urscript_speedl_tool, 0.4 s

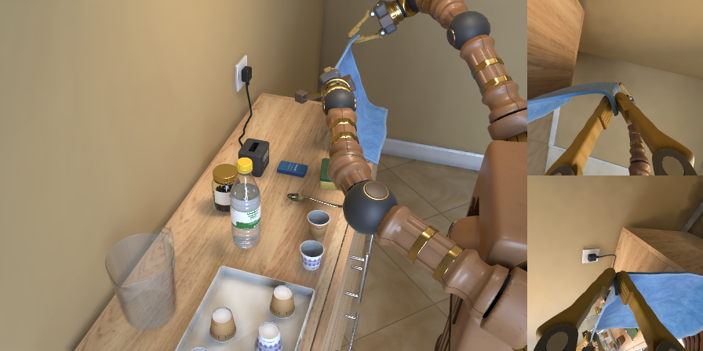R 272 565 1451, -83 56 1, 55 82 -19, 2. L 175 556 1162, 5 15 99, -44 -88 16, 2. Camera 789, 0 60 80, 100 0 0

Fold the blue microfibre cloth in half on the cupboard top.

speedl(in_tool([-0.003, -0.023, -0.016, 0.00, 0.00, 0.00]), a=5) # right
rq_move(245) # right
speedl(in_tool([-0.016, 0.023, -0.005, -0.02, 0.01, 0.02]), a=5) # left
rq_move(253) # left
